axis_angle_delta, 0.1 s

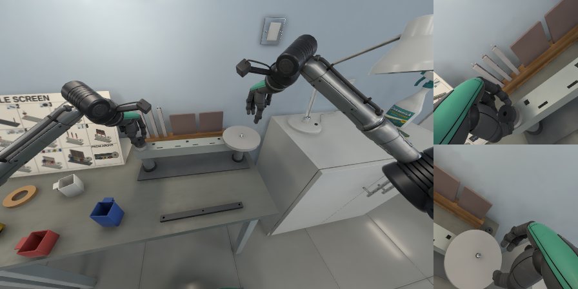R 594 -205 242, 0 0 -100, 100 -2 0, 42, tips 15 18 124, 24 76 125, 6 76 125, -10 40 66, -21 39 60. L 599 192 162, 0 0 -100, -100 2 0, 13, tips 10 -29 124, 22 -69 126, 7 -45 69, -10 -41 62, -22 -41 57. Base. Head -8 30. Camera 178 -13 493, 74 -12 -66, -14 -99 3

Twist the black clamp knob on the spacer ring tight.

right position: 0.0 0.1 0.0; gripper: 4.2; thumb: 0.0 0.0 0.0; index: 0.0 0.0 0.0; middle: 0.1 0.0 0.0; ring: 0.0 0.0 0.0; little: 0.0 0.0 0.0
left position: 0.0 0.2 0.0; rotation: 0.63 -0.14 0.76 0.1; gripper: 0.0; thumb: -0.5 -1.6 -0.2; index: 0.3 1.5 -0.3; middle: 0.0 0.0 -0.1; little: 0.0 0.0 0.0
base: 0.0 0.0 0.0
